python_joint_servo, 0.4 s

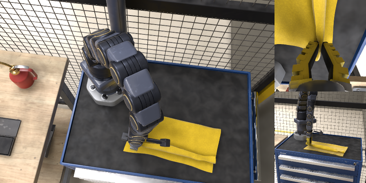R joints 12 14 -3 36 -56 -2 9, 251 -55 51, -5 1 -100, 63 -78 -4, 0. Camera 390 -151 954, -30 22 -93, 60 80 0
arm.servo_j([0.215, 0.242, -0.057, 0.630, -0.983, -0.036, 0.161])
arm.gripper.move(0.000)

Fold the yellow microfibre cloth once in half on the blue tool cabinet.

arm.servo_j([0.240, 0.270, -0.166, 0.629, -0.896, -0.100, 0.197])
